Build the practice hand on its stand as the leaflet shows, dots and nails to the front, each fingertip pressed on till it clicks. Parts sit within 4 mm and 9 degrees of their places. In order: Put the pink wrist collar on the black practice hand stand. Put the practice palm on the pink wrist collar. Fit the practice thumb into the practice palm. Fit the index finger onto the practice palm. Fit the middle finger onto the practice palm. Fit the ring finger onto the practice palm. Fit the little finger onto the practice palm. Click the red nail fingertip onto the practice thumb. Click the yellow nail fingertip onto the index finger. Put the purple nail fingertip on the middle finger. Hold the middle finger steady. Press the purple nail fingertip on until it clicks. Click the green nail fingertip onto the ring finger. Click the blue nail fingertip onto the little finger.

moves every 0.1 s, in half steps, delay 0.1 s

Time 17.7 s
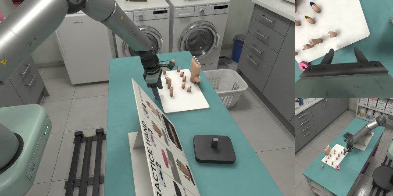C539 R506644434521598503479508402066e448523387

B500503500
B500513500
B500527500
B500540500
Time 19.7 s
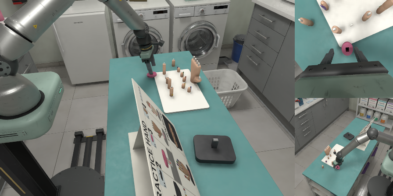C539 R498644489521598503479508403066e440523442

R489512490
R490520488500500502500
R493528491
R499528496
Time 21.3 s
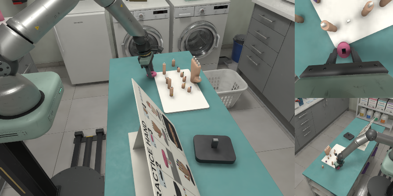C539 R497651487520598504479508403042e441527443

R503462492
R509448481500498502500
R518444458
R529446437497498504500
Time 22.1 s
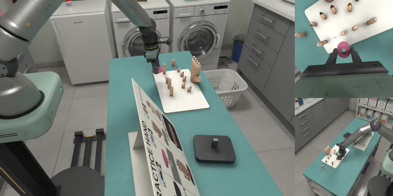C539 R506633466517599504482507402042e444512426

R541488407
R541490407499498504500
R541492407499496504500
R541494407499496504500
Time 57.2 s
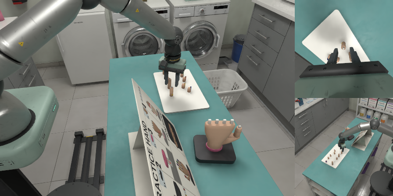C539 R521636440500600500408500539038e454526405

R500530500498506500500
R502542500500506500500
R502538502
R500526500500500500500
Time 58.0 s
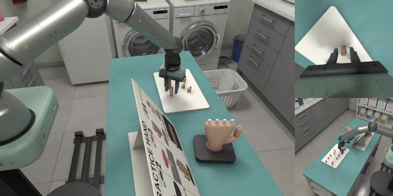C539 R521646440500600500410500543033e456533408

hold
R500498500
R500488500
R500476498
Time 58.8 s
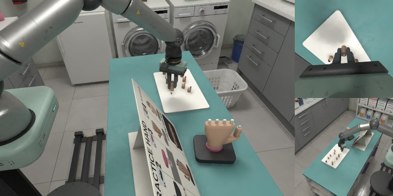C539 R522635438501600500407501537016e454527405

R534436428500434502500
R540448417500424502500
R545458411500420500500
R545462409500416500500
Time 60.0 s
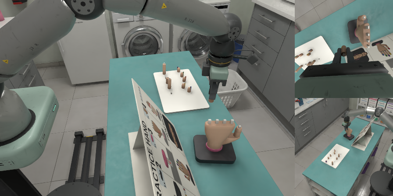C539 R550607380500600501489501401016e466520361

R543476413500422500500
R537482424498430500500
R525494449498450500500
R514506472500472500500
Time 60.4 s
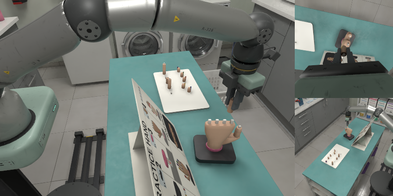C539 R559602362499600500544501410016e471528351

R506510489
R502508498
hold
R500502500
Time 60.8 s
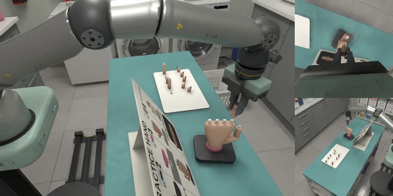C539 R560604359499600500551501414016e472531349

R500502500500498500500
hold
hold
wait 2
R498506500498496500500
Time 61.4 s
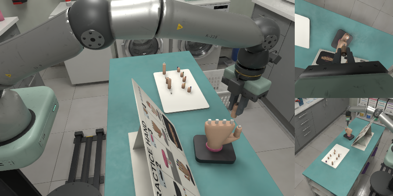C539 R560604359499600500552501415016e472531349

R498512500498492500500
R500512500498494500500
R500510498
R500508500
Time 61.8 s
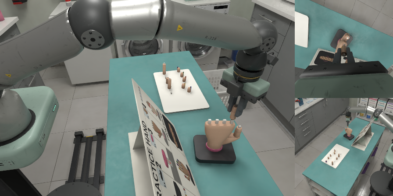C539 R560606359500600499555499417016e472531349

R500506500
R500508500
R500508500
R500510500
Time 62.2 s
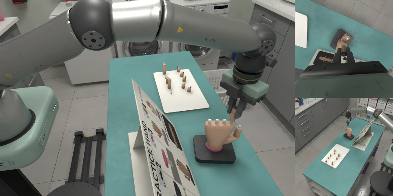C539 R560608359500600499555499417016e472532349

R500512500
R500514500
R500514500
R500510500
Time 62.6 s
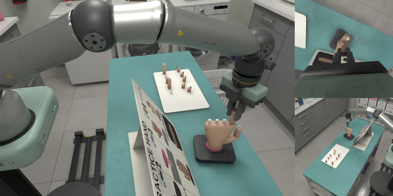C539 R560610359500600499555499417016e473533349

R500506500
hold
hold
R500504500500500500520
hold
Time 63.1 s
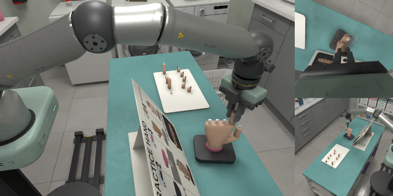C539 R560611359500600499555499417016e473533349

hold
R500498500
R500490500
R500476500
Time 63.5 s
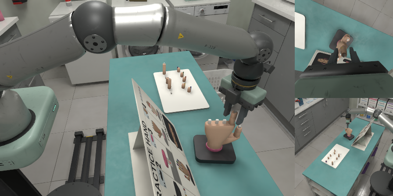C539 R560612359500600499555499417036e473533349

R500460500
R498448502
R492450515500508502500
R487460535500520500500
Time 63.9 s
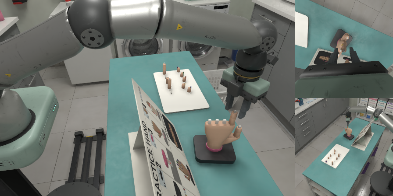C539 R560604359500600499555499417036e472530349

R477480559500534500500
R466496582500546500500
R458510597500554500500
R458518599500556498500e482470544
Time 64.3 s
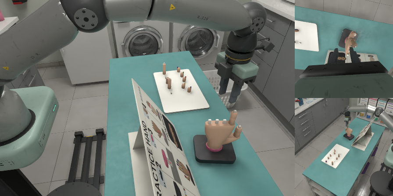C539 R555599372500600499533499406036e468523356

R460524599500556498500e486480544
R460526599502556500500e486486553
R460528599502556500500e486492559
R460530597500556500500e486496559
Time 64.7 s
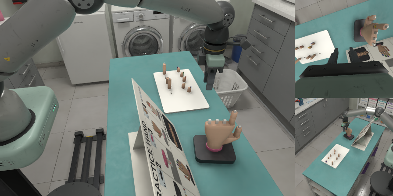C539 R546604394500600499490499401036e465518367

R460532597500556500500e488502559
R460534597500556500500
R462534594500554498500
R462534594502554498500
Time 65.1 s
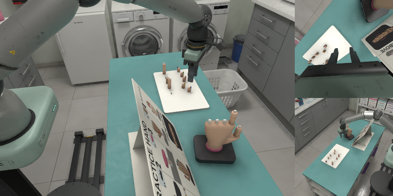C539 R537611416500600499449499414036e462518380

R461536593502554500500
R462538594500554500500
R462538596500554500500
R461538593500554500500
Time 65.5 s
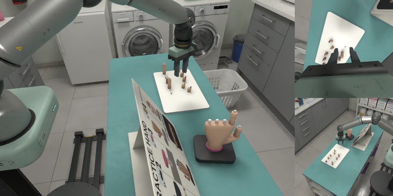C539 R528619437500600500418500443036e458523395

R463534588500552498500
R468530580500546498500
R475524559502534500500
R485514534502520500500
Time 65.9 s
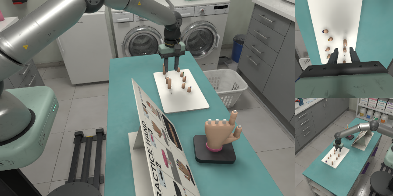C539 R520626457500600499402500479036e454530408

R494504513500510498500
R497502506
hold
hold
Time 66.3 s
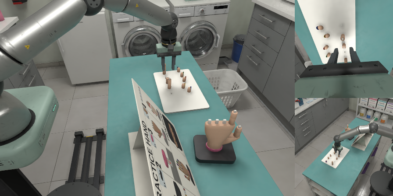C539 R518628462501600500401501489036e452533412

hold
B500505500
B499517500
B499533500
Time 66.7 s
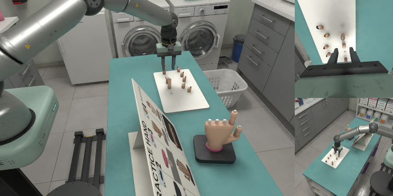C539 R518628463501600500401501488036e452533412

B500545500
B500549499
B500544499
B499533500
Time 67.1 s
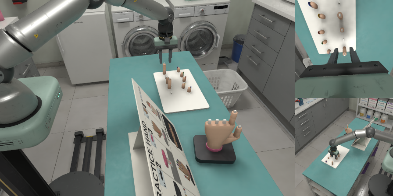C539 R515629483501600500401501488036e450533430

B499518500
hold
hold
hold
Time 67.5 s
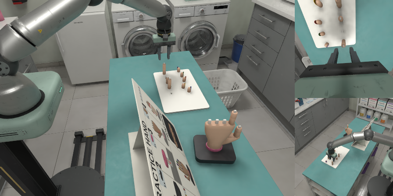C539 R514629489501600500401501489036e449533439

hold
hold
hold
R500508500
R500520500500498500500
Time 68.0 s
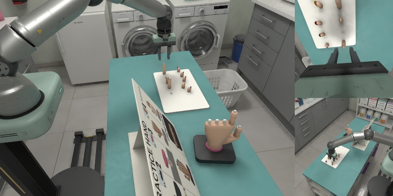C539 R514628489501600500401501488036e449533439

R500536500
R502546500500498500500
R502548500
R500540500
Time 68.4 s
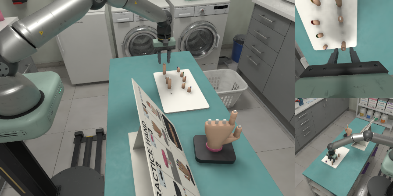C539 R514636489501600500401501487036e450537440

R498530500
R500522500
R500514500
R500506500
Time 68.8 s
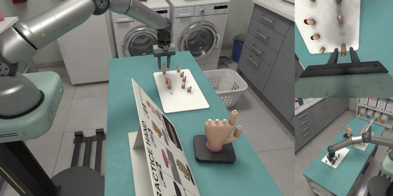C539 R514643489501600500401501487036e451541441

hold
R500500500500500500464
hold
hold
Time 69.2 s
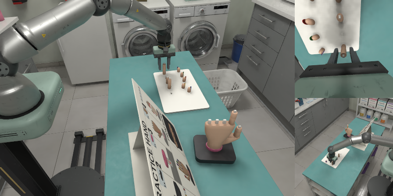C539 R514644489501600500401501487024e451542441

hold
R500498500
R500490500
R500478500
R502460498500498502500
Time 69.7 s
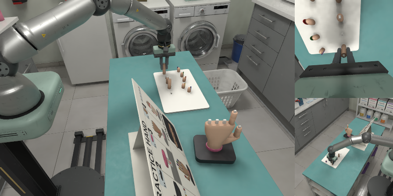C539 R514643489501600500401501487016e451541441

R503444492500496502500
R510428473500492500500
R513420453500486500500
R519426434500480500500
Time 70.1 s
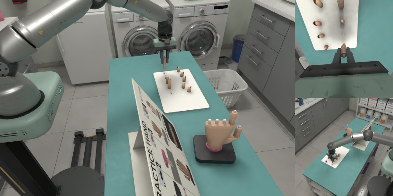C539 R516631486501600500401500484016e450533438

R526440419500476500500
R527454409500472502500
R528464403500470502500
R530472401498470500500
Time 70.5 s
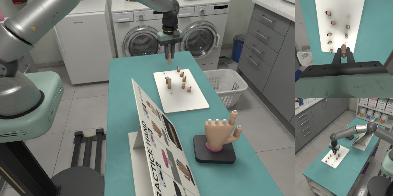C539 R521617469500600500406501466016e451520426

R530478399498470500500
R532482400500470502500
R532482400500468502500
R532482400500468500500e515488435
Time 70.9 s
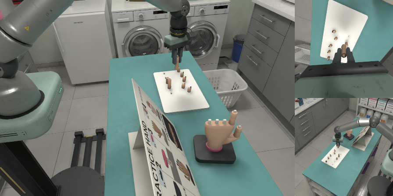C539 R527612447500600500417500444016e453514413

R530484401500470500500
R532484400498470500500
R534482402498468500500
R532480400500468500500
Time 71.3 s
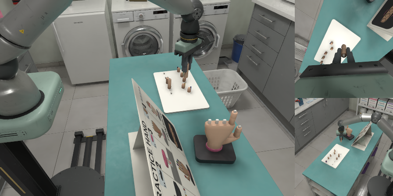C539 R535608424500600499433500426016e456512399

R530482399500470502500
R531484397500470500500
R533488398500470500500
R532488400500468500500
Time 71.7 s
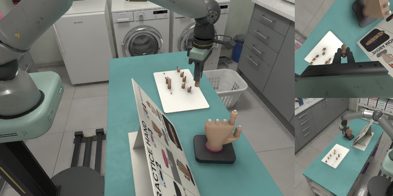C539 R542604401500600499453499412016e459513387

R530486401500468500500
R528484399498470500500
R528488399498470500500
R529490407500470500500
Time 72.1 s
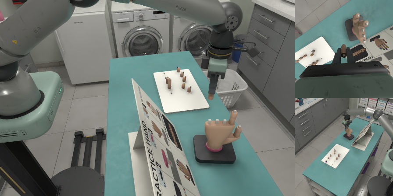C539 R548601379500600499475499403016e462518376

R526494419500474500500
R518502446500484500500
R510510471498490500500
R506510489
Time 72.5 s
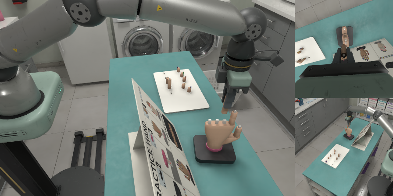C539 R554600361500600500494500400016e465526367

R503510496
hold
hold
hold
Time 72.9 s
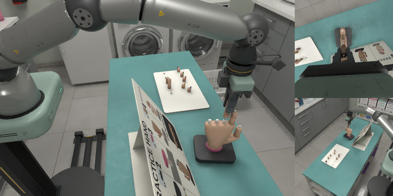C539 R555602360500600499496499400016e466528367

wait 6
R500500498
hold
hold
hold
R500506498502502500500
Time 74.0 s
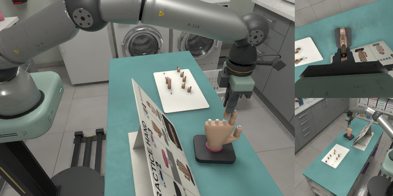C539 R555601359500600499496499400016e466528367

R498512498504502501500
R498514498
R500512500
R502510500
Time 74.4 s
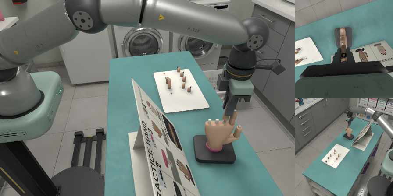C539 R554604359500600500495500400016e466529366

R500508500
R500506500
R500508500
R500512500
R498518500
